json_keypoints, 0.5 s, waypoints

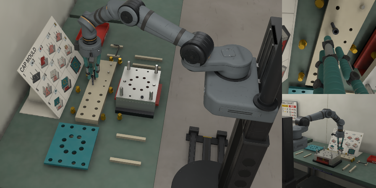R 673 -110 95, 0 0 -100, -50 -87 0, 27. Base. Camera 275 1214 1304, 9 -71 -70, -99 -16 4
{"arm": {"points": [673.4, -109.9, 215.0, 684.7, -89.8, 94.9, 661.4, -130.6, 95.1]}, "base": [0.0, 0.0, 0.000]}

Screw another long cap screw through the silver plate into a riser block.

{"arm": {"points": [673.1, -111.5, 205.8, 680.9, -98.0, 85.9, 666.0, -123.9, 85.8]}, "base": [0.0, -0.1, 0.000]}
